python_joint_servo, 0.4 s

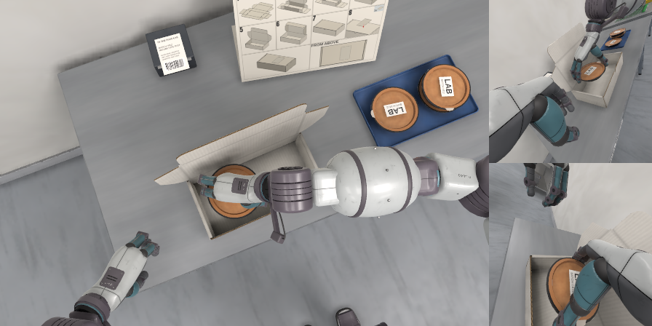R joints 101 20 -77 97 60 -63 22, 729 178 126, 2 1 -100, 59 80 2, 119, tips 21 -19 149, 30 135 150, 6 135 152. L joints 88 83 -60 108 104 -53 -19, 654 425 192, 0 -11 -99, -78 62 -7, 37, tips 21 -29 153, 30 -87 155, 6 -87 154. Torso joints 422. Base. Camera 636 189 1079, 17 -7 -98, -39 -92 0
right.servo_j([1.764, 0.348, -1.346, 1.688, 1.052, -1.098, 0.393])
right.gripper.move(0.119)
right.move_thumb(0.021, -0.019, 0.149)
right.move_index(0.030, 0.135, 0.150)
right.move_middle(0.006, 0.135, 0.152)
left.servo_j([1.543, 1.455, -1.041, 1.889, 1.810, -0.930, -0.326])
left.gripper.move(0.037)
left.move_thumb(0.021, -0.029, 0.153)
left.move_index(0.030, -0.087, 0.155)
left.move_middle(0.006, -0.087, 0.154)
torso.move(0.422)
base.move(0.000, 0.000, 0.000)

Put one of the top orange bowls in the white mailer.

right.servo_j([1.741, 0.327, -1.356, 1.661, 1.011, -1.069, 0.392])
right.gripper.move(0.118)
right.move_thumb(0.020, -0.010, 0.150)
right.move_index(0.029, 0.122, 0.154)
right.move_middle(0.006, 0.128, 0.153)
left.servo_j([1.542, 1.456, -1.041, 1.889, 1.813, -0.927, -0.329])
left.move_thumb(0.021, -0.030, 0.153)
